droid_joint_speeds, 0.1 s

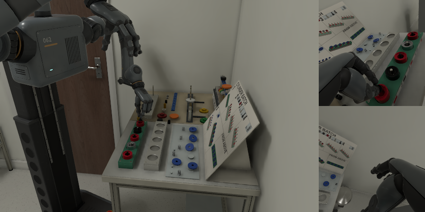R joints 83 65 -40 114 -103 102 -118, 469 -84 489, 0 0 -100, 100 0 0, 96, tips 17 -13 122, 29 106 123, 6 107 125, -18 107 121. L joints -21 94 -41 133 -19 -17 100, 335 231 83, -4 -24 -97, -97 25 -2, 0, tips 17 -36 124, 24 -56 125, 6 -44 70, -13 -41 62. Torso joints 790. Base. Camera 907 -680 645, -41 80 -43, 89 46 0

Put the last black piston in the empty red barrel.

[0.00, 0.00, 0.00, -0.01, 0.00, 0.00, 0.00, 0.00, 0.000, 0.000, 0.000, 0.000, 0.000, 0.000, 0.000, 0.000, 0.000, 0.000, 0.000, 0.000, 0.06, -0.14, -0.11, -0.08, -0.01, -0.01, -0.10, 1.00, 0.000, 0.000, 0.000, 0.000, 0.000, 0.000, 0.000, 0.000, 0.000, 0.000, 0.000, 0.000, 0.000, 0.000, 0.000, 0.00]
